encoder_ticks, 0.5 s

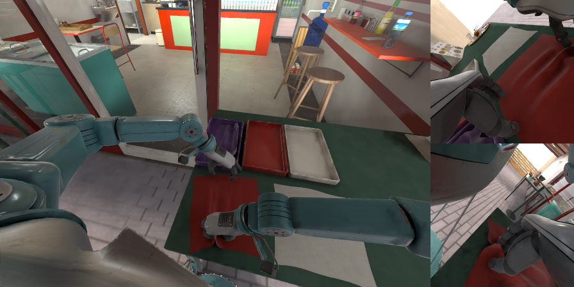R joints 84 11 -112 112 66 -33 3, 258 93 17, -1 5 -100, -27 96 5, 22, tips 16 25 125, 21 62 125, 4 62 125. L joints 63 55 -73 109 84 -51 -28, 435 163 42, 0 0 -100, -28 96 0, 54, tips 15 -12 124, 21 -81 126, 4 -81 125. Torso joints 300. Base. Head 28 46. Camera 142 38 536, 61 33 -72, 47 -88 0
3006,2172,769,3327,2794,1672,2081,22,16,25,125,21,62,125,4,62,125,2759,2671,1217,3293,3000,1464,1733,54,15,-12,124,21,-81,126,4,-81,125,300,0,0,2048,2367,2572

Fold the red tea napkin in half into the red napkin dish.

3000,2161,770,3316,2789,1671,2084,10,15,36,123,21,57,125,4,58,125,2759,2671,1217,3293,3001,1464,1733,55,15,-12,124,21,-81,126,4,-81,125,300,0,0,2048,2367,2572
